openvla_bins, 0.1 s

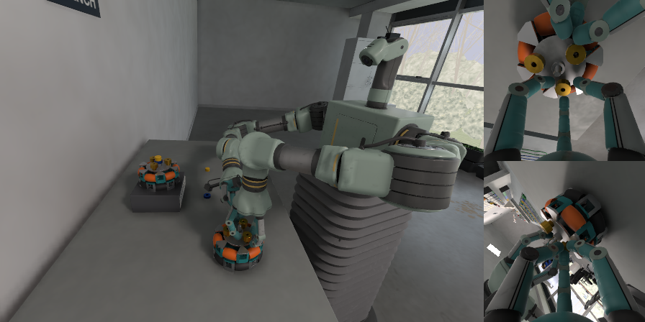R -12 156 680, 13 83 -54, 76 27 59, 6, tips 0 -10 146, 11 6 148, -9 5 147. L 17 196 607, -7 91 40, 54 -30 78, 34, tips 0 25 146, 22 -13 147, -21 -13 146. Base. Camera 513, 7 -91 -41

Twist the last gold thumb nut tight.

128 128 128 128 128 128 23 128 128 128 128 128 128 128 128 128 128 128 129 130 99 115 62 128 128 128 128 128 128 128 128 128 128 128 128
